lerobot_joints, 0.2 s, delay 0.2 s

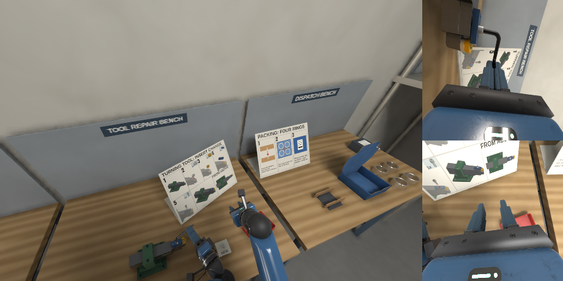R joints -17 -8 126 0 -74 166, 504 -91 177, 67 20 -72, 44 -88 17, 34. L joints -55 -5 83 -88 -97 12, 422 111 115, 74 67 -1, 1 1 100, 6. Torso joints 771. Base. Camera 117 3 860, 79 4 -62, 5 -100 0
{"right_j1.pos": -16.6, "right_j2.pos": -7.5, "right_j3.pos": 125.7, "right_j4.pos": -0.2, "right_j5.pos": -74.0, "right_j6.pos": 166.3, "right_grip.pos": 36, "left_j1.pos": -55.2, "left_j2.pos": -4.9, "left_j3.pos": 82.9, "left_j4.pos": -87.8, "left_j5.pos": -96.8, "left_j6.pos": 12.4, "left_grip.pos": 6, "t1.pos": 770.9, "forward.pos": 0.0, "left.pos": 0.0, "turn_left.pos": 0.0}

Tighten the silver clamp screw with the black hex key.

{"right_j1.pos": -16.5, "right_j2.pos": -7.6, "right_j3.pos": 125.8, "right_j4.pos": -0.1, "right_j5.pos": -74.0, "right_j6.pos": 166.2, "right_grip.pos": 36, "left_j1.pos": -59.1, "left_j2.pos": -12.8, "left_j3.pos": 90.2, "left_j4.pos": -89.7, "left_j5.pos": -88.0, "left_j6.pos": 12.6, "left_grip.pos": 0, "t1.pos": 770.9, "forward.pos": 0.1, "left.pos": 0.0, "turn_left.pos": 0.0}
